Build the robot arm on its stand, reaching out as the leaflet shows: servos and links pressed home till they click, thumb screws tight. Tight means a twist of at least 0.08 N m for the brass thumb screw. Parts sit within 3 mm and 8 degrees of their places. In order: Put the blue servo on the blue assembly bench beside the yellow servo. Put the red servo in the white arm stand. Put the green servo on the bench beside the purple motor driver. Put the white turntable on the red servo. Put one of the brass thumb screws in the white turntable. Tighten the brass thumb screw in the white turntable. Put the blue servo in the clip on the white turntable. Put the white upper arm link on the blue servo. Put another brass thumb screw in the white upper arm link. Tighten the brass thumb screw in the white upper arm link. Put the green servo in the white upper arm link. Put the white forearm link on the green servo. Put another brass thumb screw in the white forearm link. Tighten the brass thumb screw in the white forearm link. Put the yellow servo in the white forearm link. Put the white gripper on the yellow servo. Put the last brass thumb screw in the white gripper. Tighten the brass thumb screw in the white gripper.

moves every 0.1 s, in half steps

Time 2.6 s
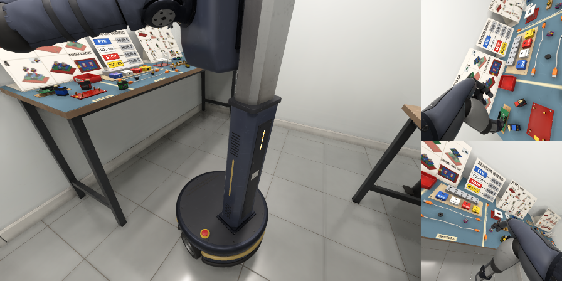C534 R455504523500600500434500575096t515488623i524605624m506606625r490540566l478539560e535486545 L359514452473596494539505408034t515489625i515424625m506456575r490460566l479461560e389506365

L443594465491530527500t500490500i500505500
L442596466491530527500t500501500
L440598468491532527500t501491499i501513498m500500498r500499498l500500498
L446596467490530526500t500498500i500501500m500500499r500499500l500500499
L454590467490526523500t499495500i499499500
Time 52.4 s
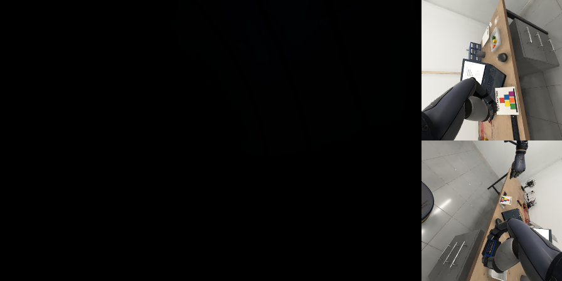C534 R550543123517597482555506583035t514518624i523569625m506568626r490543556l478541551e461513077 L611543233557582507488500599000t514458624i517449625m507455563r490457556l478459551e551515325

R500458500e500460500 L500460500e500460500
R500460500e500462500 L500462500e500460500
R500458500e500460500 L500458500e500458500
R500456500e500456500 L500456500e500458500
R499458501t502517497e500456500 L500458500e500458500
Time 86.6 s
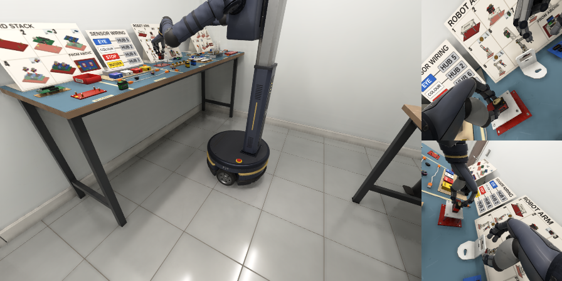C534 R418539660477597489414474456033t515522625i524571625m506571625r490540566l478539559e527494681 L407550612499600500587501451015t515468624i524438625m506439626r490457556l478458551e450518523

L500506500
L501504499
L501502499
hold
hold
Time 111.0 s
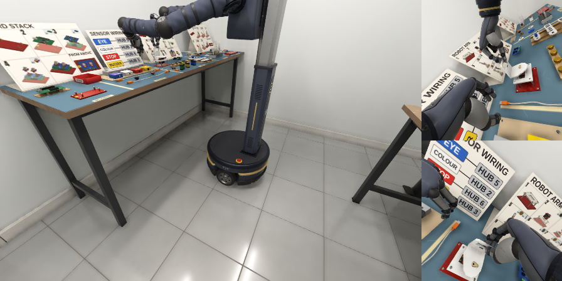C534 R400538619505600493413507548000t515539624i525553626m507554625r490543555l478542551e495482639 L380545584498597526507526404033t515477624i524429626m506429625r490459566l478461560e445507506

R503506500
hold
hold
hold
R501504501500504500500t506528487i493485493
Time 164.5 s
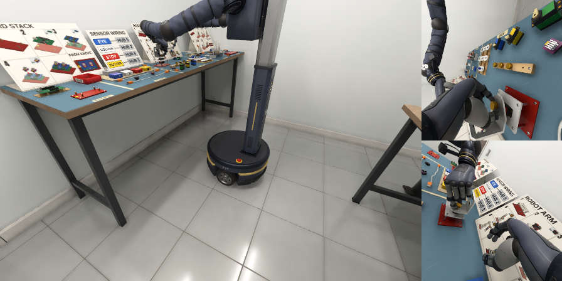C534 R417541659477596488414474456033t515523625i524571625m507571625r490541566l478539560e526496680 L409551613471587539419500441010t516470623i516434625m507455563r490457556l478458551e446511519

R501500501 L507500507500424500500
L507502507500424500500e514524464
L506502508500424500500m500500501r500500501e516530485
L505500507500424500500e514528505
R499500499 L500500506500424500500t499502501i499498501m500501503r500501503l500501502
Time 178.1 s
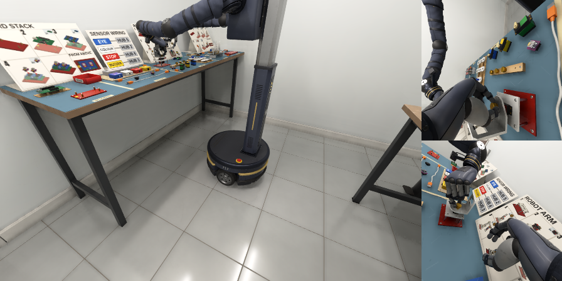C534 R417541659476596488414474456033t515523625i524571625m507571625r490541566l478539560e527496680 L409551613486587548405501469001t518465623i517440625m506456564r490459557l479459552e446508531

hold
Lt497483494i501519492r499499499
Lt498490497i500511496r500499500
Lt500498499i500502499r501500500
Lt501501500i501499500m500501501
Lt501503500i501498500r500501500
Lt500504500i501497500
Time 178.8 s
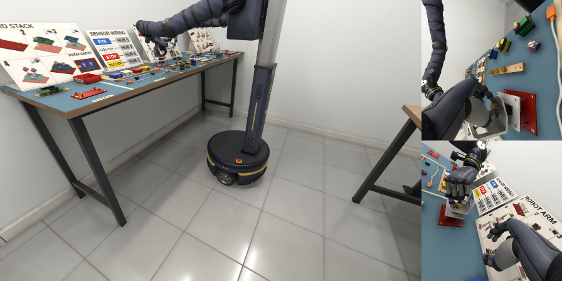C534 R417541659477596488414474456033t515523625i524571625m507571625r490541566l478539560e527496680 L409551613486587548405501470004t519466623i518438625m506456564r491458556l478458551e446508531

Lt500505500i501497500
Li500496500
R497500500 Lt499505501i500496500
L504492501500498500500t499504501
L517466502500494500500
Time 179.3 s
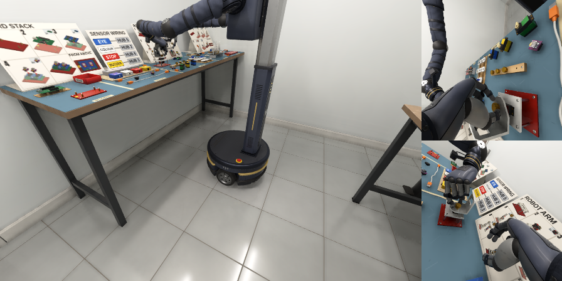C534 R417541659477596488414474456033t515523625i524571625m507571625r490541566l478539560e526496680 L410550613486587548405501469012t518472623i518434625m506456564r490459556l478458551e446508531

L538452502501490501500t499500500i500501500
L572468503503484503500m500500501r500500502l500501501
L596490504503478503500t498501501i498499501m500500505r500502503l500502504e513540423
R501500499 L612504504503474503500t498502501m500500506r500501505l500501503
L622510505506472503500t498507501i497493501m500500506l501501506
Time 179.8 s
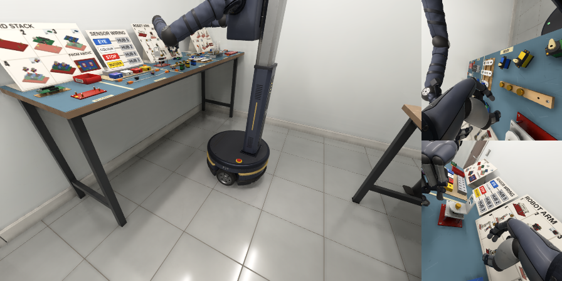C534 R417541659477596488414474456033t515523625i524571625m507571625r490541566l478539560e526496680 L430544614475585546412499453013t516473624i517433625m506457568r490460559l478460554e448516513

L628508508507472501500m500500506r500500503
L626506509506474503500m500500502r500500502
L618510510506474503500m500500502r500500502l500500502
R501500501 L608514512504476501500m500500502r500500502
L578524509504484501500m500500502r500500502
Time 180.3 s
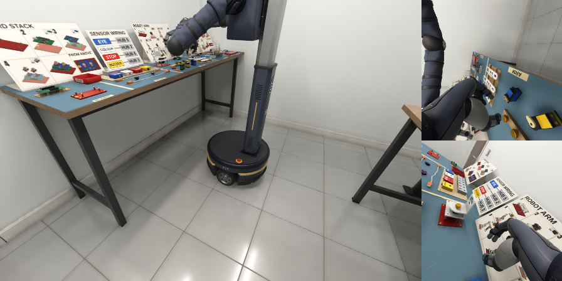C534 R417541659477596488414474456033t515523625i524571625m507571625r490541566l478539560e526496680 L464548617461582542427500432021t515479624i515428626m506457574r490460564l479460559e456526506

L544532505503490500500r500500502
L520526502r500500502
L507512498
R500500500
hold
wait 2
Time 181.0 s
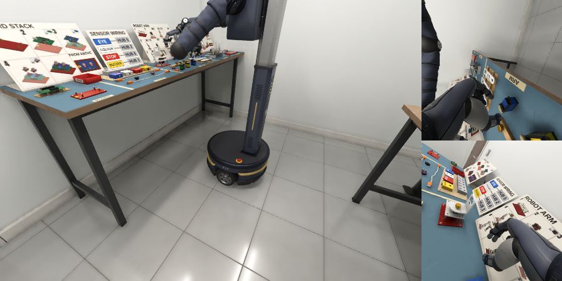C534 R417541659477596488414474456033t515523625i524571625m507571625r490541566l478539560e527496680 L468552617460582541429501429022t515479624i515427626m506457574r490460566l479460559e460531506

hold
L500500503
hold
hold
hold
L500510500
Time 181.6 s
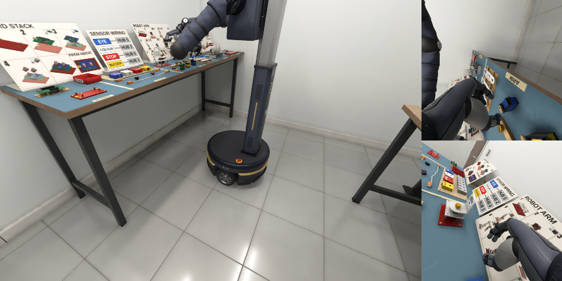C534 R417541659477596488414474456033t515523625i524571625m507571625r490541566l478539560e527496680 L468552617460582541429501429022t515479624i515427626m506457574r490460566l479460559e460531507

L501522501t500499500i500502500
L501530501t500495499i500507499m500500499r500500499
L500532500t500499500i500502500m500499500r499500500
L500528500t500499500r499500500
L501522499t500498500i500504500m500500501r500500501
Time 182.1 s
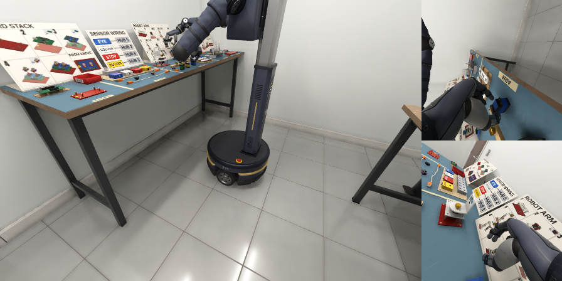C534 R417541659477596488414474456033t515523625i524571625m507571625r490541566l478539560e527496680 L468560618460582541429501429019t515477624i515430626m506456574r490460566l479460559e462533505

L501512499t500496500i500506500
L500506500
Lt500496500i500506500
Lt499496500i500506500
Li500506500
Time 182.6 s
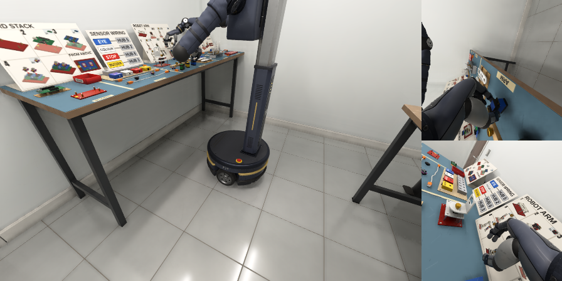C534 R417541659477596488414474456033t515523625i524571625m507571625r490541566l478539560e527496680 L469562618460582541429501429009t515472624i515439626m506457574r490460567l479460559e462534505

Lt500501500i500503499
Lt501493498i501509497m500500499r500500499
Lt502485496i503515494m500500497r500500497l500500498
L500496500t502478493i503518492l501500497
L500486500t502480494i503518493m500500497r500500497
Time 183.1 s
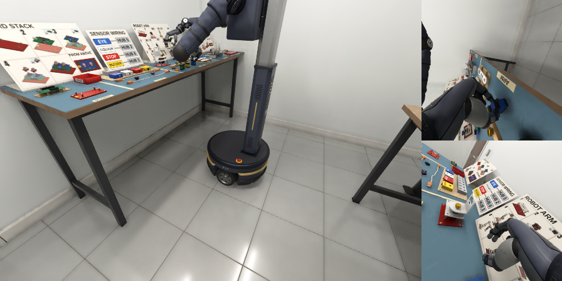C534 R417541659477596488414474456033t515523625i524571625m507571625r490541566l478539560e527496680 L468562618460582541429501429007t515471624i516442625m506456572r490460564l479460558e462534505

L499472499499500501500t502479493i503518493m500500497r500500497l501499498
L494458500497502503500m500500497r500500497l500500498
L489450501495506506500t502480494m500500497r500500497l500500498
L479458497488514513500
L467472495481522521500m500500497r500500497l500499498
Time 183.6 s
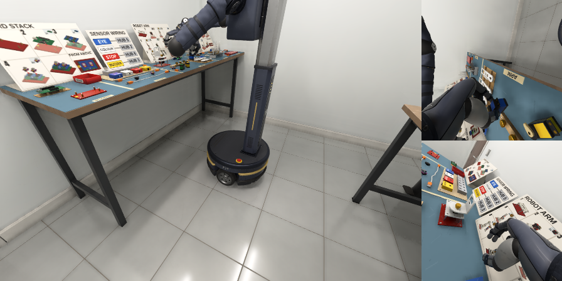C534 R417541659477596488414474456033t515523625i524571625m507571625r490541566l478539560e527496680 L466551617457581539426493434007t515470624i516441625m506456568r490460560l479460554e456528509

L459486492479526527500
L456492489479528529500
L457496491479530532500m500500497r500499498l500499498
L459496492480532534500
L457496491483534536500
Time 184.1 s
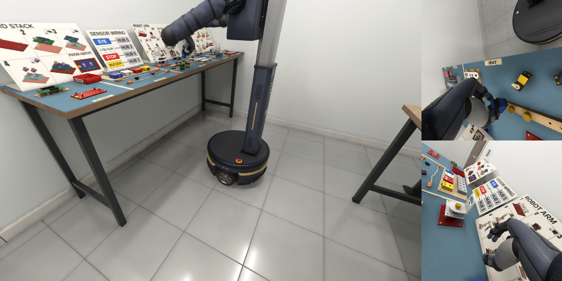C534 R417541659477596488414474456033t515523625i524571625m507571625r490541566l478539560e527496680 L453549615445574537418459461007t515470624i516441625m507456564r490460557l478458552e448516514

L454496491486534539500m500499498r499499499
L456496489488534540500
L455498487489534542500
L457498485494534543500r500498499
L458496487496536543500
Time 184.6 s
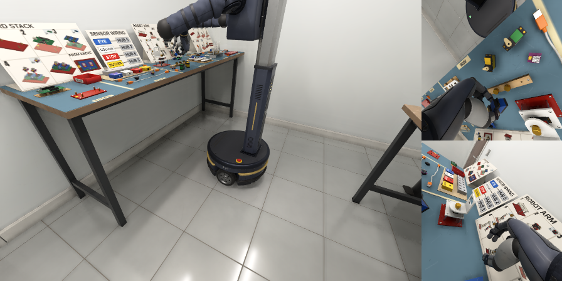C534 R417541659477596488414474456033t515523625i524571625m507571625r490541566l478539560e527496680 L439547612433552553436423495007t515470624i516441625m507455563r490458556l478458551e444508512

L457498485498536541500
L455500487501534541500
L455500487503532541500
L455498487508532539500
L454500488510532536500
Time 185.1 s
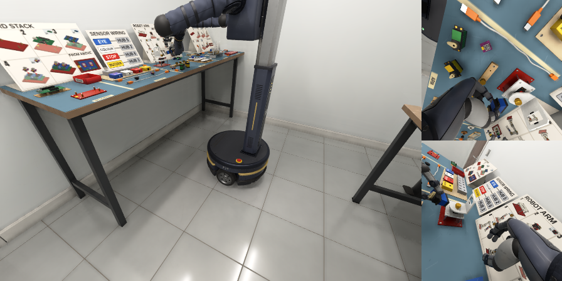C534 R417541659477596488414474456033t515523625i524571625m507571625r490541566l478539560e527496680 L427546609439524576471405507007t515470624i516441625m507455563r490457556l478458551e445505501

L453502487512530535500
L451500488512526532500
L452498494511522529500
L452498502510518522500
L455500508506512514500
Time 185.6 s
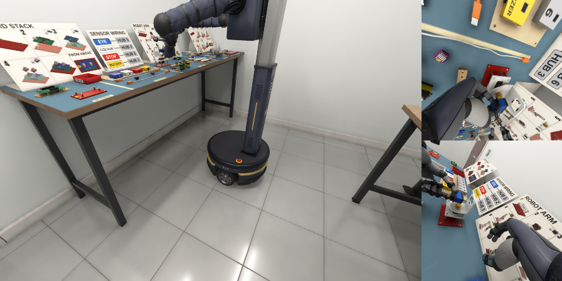C534 R417541659477596488414474456033t515523625i524571625m507571625r490541566l478539560e527496680 L413545609454502589498400501007t515470624i516441625m507455563r490457556l478458551e447504491

L468498512
L482498511
L490498505500500500500
L494500500
hold
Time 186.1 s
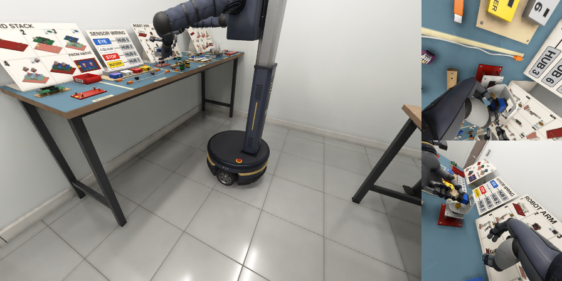C534 R417541659477596488414474456033t515523625i524571625m507571625r490541566l478539560e527496680 L409545610455500589500400500007t515470624i516441625m507455563r490457556l478458551e446502493

L499500501
hold
hold
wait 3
L503498500
hold
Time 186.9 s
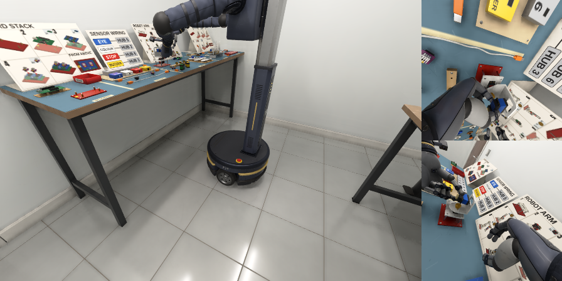C534 R417541659477596488414474456033t515523625i524571625m507571625r490541566l478539560e527496680 L409545611455500589500400500007t515470624i516441625m507455563r490457556l478458551e446502494

L501500499
hold
hold
L493498502
L486498504501500501500
L488496505
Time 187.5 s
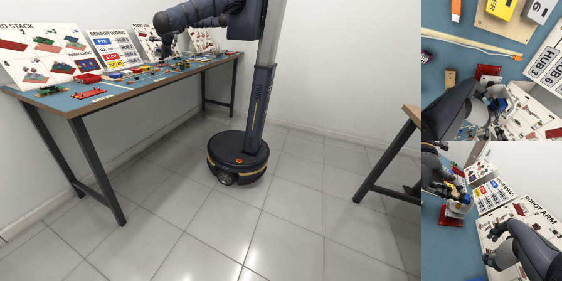C534 R417541659477596488414474456033t515523625i524571625m507571625r490541566l478539560e527496680 L408544611455500589500400500007t515470624i516441625m507455563r490457556l478458551e445502494

L492498503
L494498503
L494498503
L496500502
L497500500
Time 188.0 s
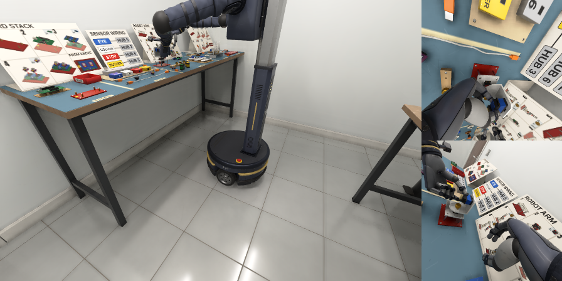C534 R417541659477596488414474456033t515523625i524571625m507571625r490541566l478539560e527496680 L406544612455500589500400500007t515470624i516441625m507455563r490457556l478458551e445502495

hold
hold
L497500500
L496500502
hold
L497500500
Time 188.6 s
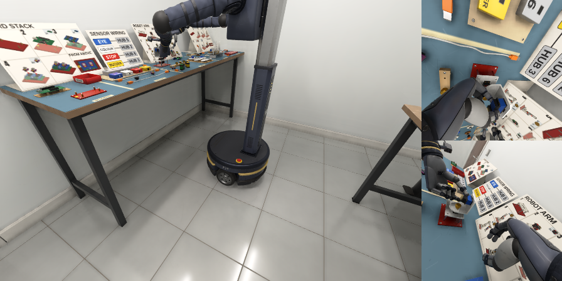C534 R417541659477596488414474456033t515523625i524571625m507571625r490541566l478539560e527496680 L405544612455500589500400500007t515470624i516441625m507455563r490457556l478458551e445502495

hold
hold
L497498503500498500500t502485496i503514495
L493500505t501495499i501505499
L490500505500498500500t500499500i500501500
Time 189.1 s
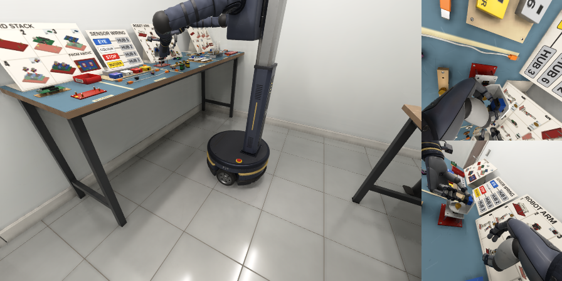C534 R417541659477596488414474456033t515523625i524571625m507571625r490541566l478539560e527496680 L404544613454500589500400500008t516470624i516440626m507455563r490457556l478458551e444502496

L489498506500498500500t500499500
L490498508
L492500506
L493500505
L493500505t500502499i500498499
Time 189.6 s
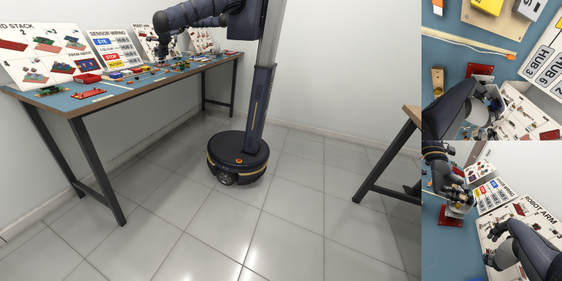C534 R417541659477596488414474456033t515523625i524571625m507571625r490541566l478539560e527496680 L402544614453500588500400500009t515472625i515439626m507455563r490457556l478458551e444501498

Lt500507499i500490499m500501504r500501504l501502502
Lt500509499i500488499l501503503
Lt500506500i500488499m500501508r500502507l500502506
L499502499t500500501i500489501m500500505
L512504489i500490501r500500504l500500503
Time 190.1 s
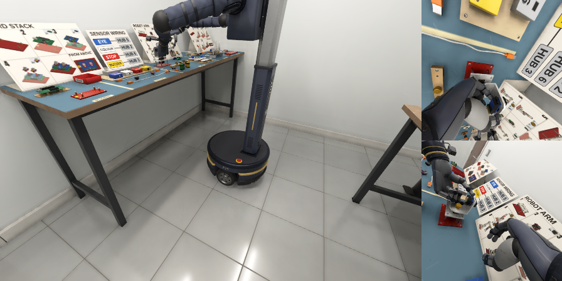C534 R417541659476596488414474456033t515523625i524571625m507571625r490541566l478539560e527496680 L402544614453500588500400500021t515478624i516429624m507456570r490459563l478461557e444501499

L526506480t500495500i499496501m499500505r500500504l501500503
L523504478499502499500t500494500i499501501
L512500481499504499500t499494500m500500503r500501502
Lt500496500i500503500
Lt500496500i500505500
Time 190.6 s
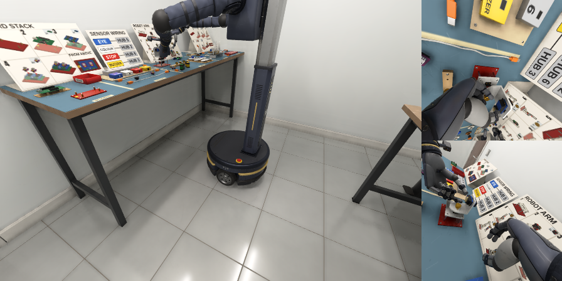C534 R417541659477596488414474456033t515523625i524571625m507571625r490541566l478539560e527497680 L406544610455501589500400500014t515472624i515429625m506457574r490460566l479461559e445500494

L499500501t500496500i500505500
L497500500i500504500
L494500500t500496500i500505500
L492500503t500496500i500505500
L492498506t500496500i500505500
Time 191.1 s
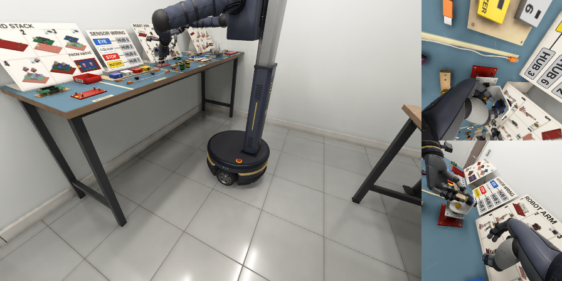C534 R417541659477596488414474456033t515523625i524571625m507571625r490541566l478539560e527496680 L404544611455501589500400500004t515466625i515436626m507456574r490460566l479461559e444500495

L493498507t500496500i501505500
L493500505i501505500
L492500503i501505500
L490500505t500496499i500505499
L490500505t501493498i501507498m500500498r500500498l500500499
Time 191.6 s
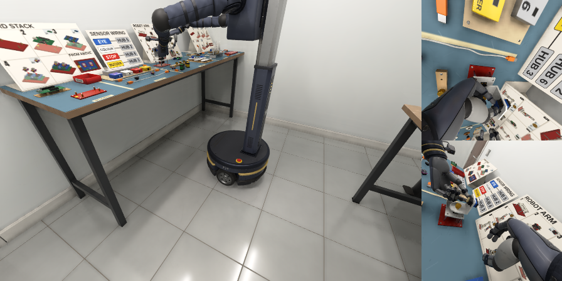C534 R417541659477596488414474456033t515523625i524571625m507571625r490541566l478539560e527496680 L403544612455501589499400500000t514463624i516441626m507456574r490460566l479461559e444500496

Lt501492497i501508497m500500497r500500497l500500498
Lt502492497m500500497l500500497
L492500503t502491497i502509497m500500497r500500497
Lt502489497i502509497m500500497r500500497l501499498
Lt502488496i502510496m500500497l501499498
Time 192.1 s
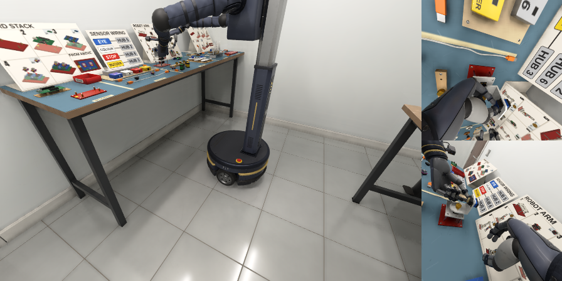C534 R417541659476596488414474456033t515523625i524571625m507571625r490541566l478539560e527496680 L403544612455501589499400500000t514462624i516443625m507456569r490460562l479460556e444499497

Lt502487496i502512496m500500497r500499498
R501502501500502500500t500496500i500504500m500504500 L496500499500498500500t502486495m500500497r500499498l500499498
R525506496500510497500t500494500i500506500m500506500e530484524 L516498485501494496500t502485495i502512496m500500497
R555512490501520493500 L535496467505490488500t502484494i502513494r500499498l500499498
R584512482501526490500 L523492459509478473500t501491497i501509497m500499498r500499498l500499498
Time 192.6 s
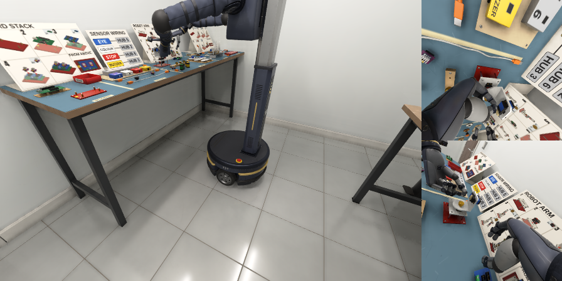C534 R425543658479597491409477465044t515517625i524577625m507577625r490541566l478539560e533493685 L407544607450502586492400498000t514457623i517447624m507456565r490459559l479459553e445501492

R602510474499530489500 L492488458513466458500m500499498r500499498
R608514473501532487500 L473486467516462452500t501505502i500498502m499501509r500501508l500502507
R605516476499532486500 L465490476515462451500t501503501i500497501m500501506r500501505l500502505
R605514479499534486500 L466490480513460450500t501507501i500494500
R606514478501534487500 L474488484514460448500t500512501i499489500m500500502r500500502l500500502
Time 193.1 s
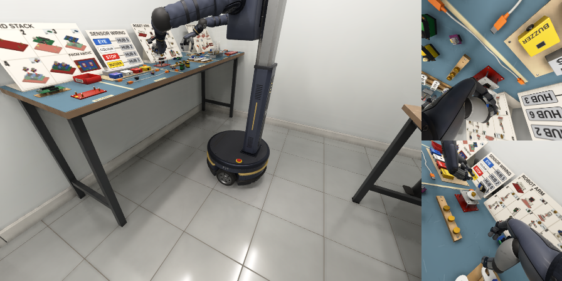C534 R455547652488599497401488495045t515517625i524577625m507577625r490541566l478539560e553490694 L398541598426521564453416474000t515462624i517443625m507456571r490459563l478460557e446499489

R606514478501534487500 L480488490516462450500t500516500i499486500m500500502
R604518481501534487500 L481490491515462451500t500514500i499488500
R595522481501532487500e537508504 L480492490515460451500i499493500m500500502r500500501
R584526484501528487500 L478492491515460451500
R558530490501518490500 L480492493516460450500t500501500
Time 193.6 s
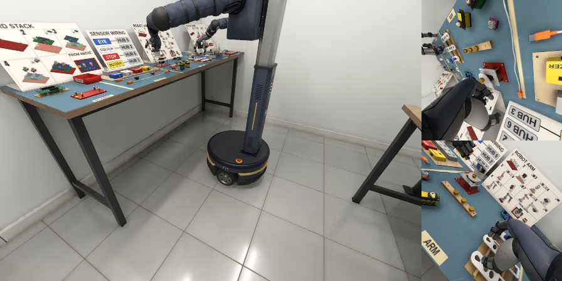C534 R482552647497600500403497523045t515517625i524577625m507577625r490541566l478539560e566493696 L393540595424551540436450442019t515477624i515429625m506457574r491460566l478461559e445498492

R529534494501510493500 L481492491516460450500
R511524499 L481492491515462451500
L478492491515462451500
L478492491515460451500
L480492490515460451500
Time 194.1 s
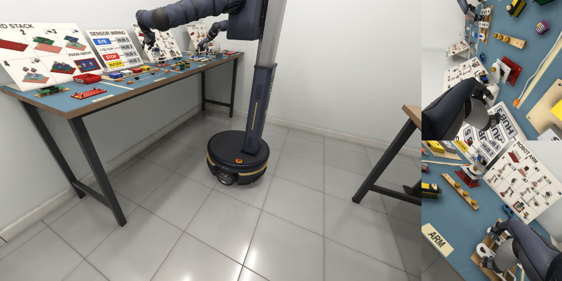C534 R484556646499600500403499526045t515517625i524577625m507577625r490541566l478539560e567495695 L388539592441577524447486416019t515477624i515429625m506457574r491460566l478461559e444498495

L480492490515462451500
L477494490515462451500
R500500500 L477494490515460451500
L478494488515460451500
L480496487515462454500
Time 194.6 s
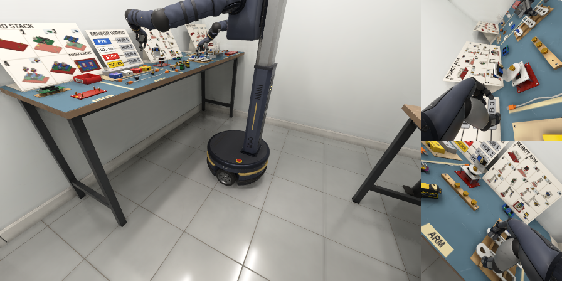C534 R484556646499600500403499526045t515517625i524577625m507577625r490541566l478539560e567495695 L384538589475595521483517403019t515477624i515429625m506457574r491460566l478461559e443499499

L481498488513466458500
L487498491510474468500
L491500495507482477500
L496500496504490487500
hold
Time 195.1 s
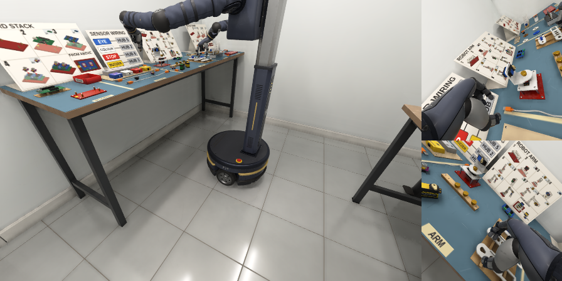C534 R484556646499600500403499526045t515517625i524577625m507577625r490541566l478539560e567495695 L381538587497597526511526404019t515477624i515429625m506457574r491460566l478461559e443500501

hold
hold
R501510499
R501522499t500502500
R501526499i500498500m500498500
R501526499
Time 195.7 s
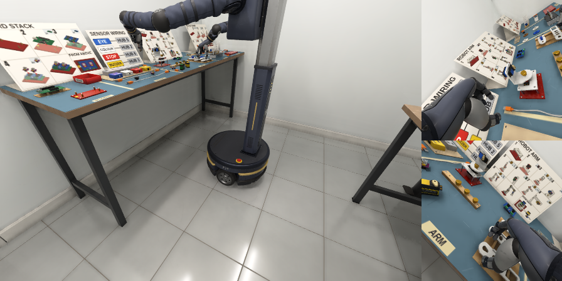C534 R484560646499600500403499526044t515518625i524577625m507577625r490541566l478539560e567497695 L381538587497597526511526404019t515477624i515429625m506457574r491460566l478461559e443500501

R500524500
R500520500
hold
R500502500
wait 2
R500502500t500505500i500495500m500495500
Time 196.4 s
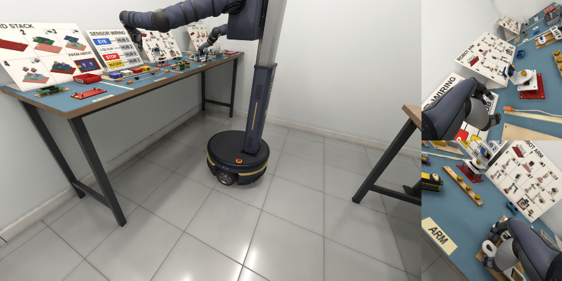C534 R484564646499600500403499526041t515519625i524575625m507575625r490541566l478539560e567499694 L381538587497597526511526404019t515477624i515429625m506457574r491460566l478461559e443500501

R500502503
Rt500505500i500495500m500495500
R500500500t500505500i500495500m500495500
Rt500505500i500495500m500495500
Rt500502500i500498500m500495500
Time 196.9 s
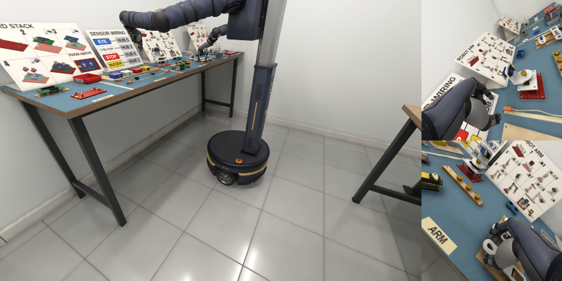C534 R484564646499600500403499526029t515524625i524569625m507568625r490541566l478539560e567499694 L381538587497597526511526404019t515477624i515429625m506457574r491460566l478461559e443500501

Rm499500500
Rt501508498i499497499m500498499l500500499
R500498500t501514496i499494498m500495498r500500497l501500497
R501482501t502518495i499492498m500493497
R500464500t501516496i499491498m499492497r500500497l501501497
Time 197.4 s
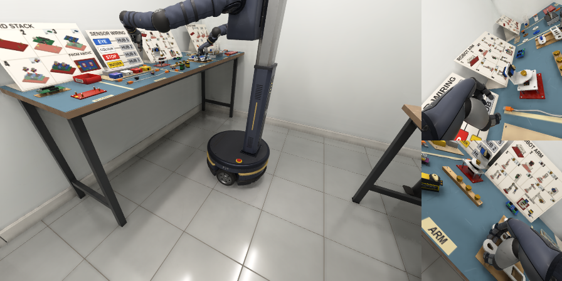C534 R484563646499600500403499526026t515527624i524568625m507567625r490541563l479539557e567499694 L381538587497597526511526404019t515477624i515429625m506457574r491460566l478461559e443500501

R490450493507494501500r500500497l501501497e482476505
R477444484517486502500
R462456476527478503500r500500497l500500498
R448474471534472507500r500500497l500500498
R442486469539470508500
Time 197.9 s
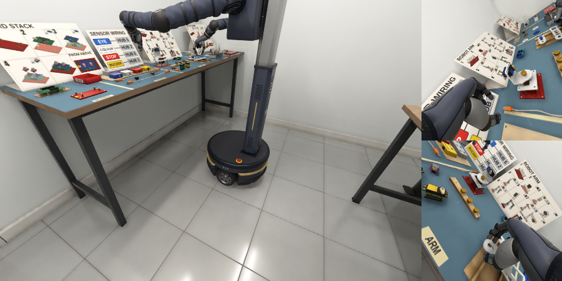C534 R478552643496599515401494513026t515526624i524567625m506567625r490541560l479540554e555495693 L381538587497597526511526404019t515477624i515429625m506457574r491460566l478461559e443500501

R442488466541468508500r500501497l500501498
R442488466541466508500e421492471
R440486468541466508500
R440484468541468508500
R442484469541468508500r499501499l500501499
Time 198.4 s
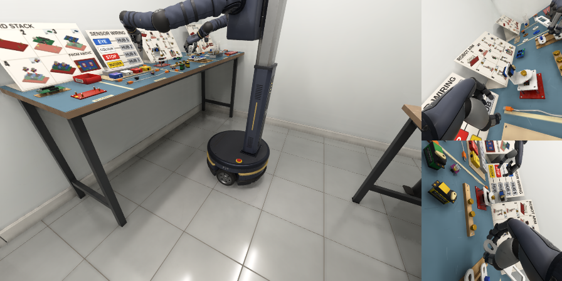C534 R458547635477583551404489474026t515526624i524567625m506567625r490541557l479541552e534494685 L381538587497597526511526404019t515477624i515429625m506457574r491460566l478461559e443500501

R445486469540466509500
R446488467540466509500e449478470
R445492469541466508500
R445492469541466508500
R446492470539468508500
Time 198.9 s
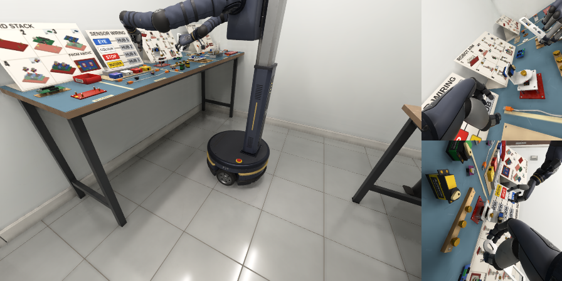C534 R442543627451555568418499442026t515526624i524567625m506567625r490542556l478542551e519489676 L381538587497597526511526404019t515477624i515429625m506457574r491460566l478461559e443500501

R446492473539468508500
R443492473541466508500
R442490475541466508500e467470470
R442488475539466508500
R442488475539466508500e479490476
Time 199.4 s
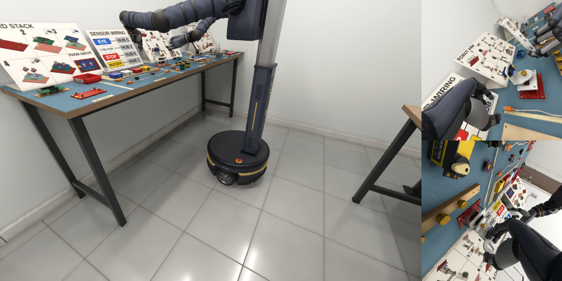C534 R425539619427524564440521423026t515526624i524567625m506567625r490542556l478542551e510483667 L381538587497597526511526404019t515477624i515429625m506457574r491460566l478461559e443500501

R447492479537468507500e489510485
R451498483534472507500e495520490
R458510489527478506500e492524485
R464520495519484503500
R476522500510490501500 L500500500
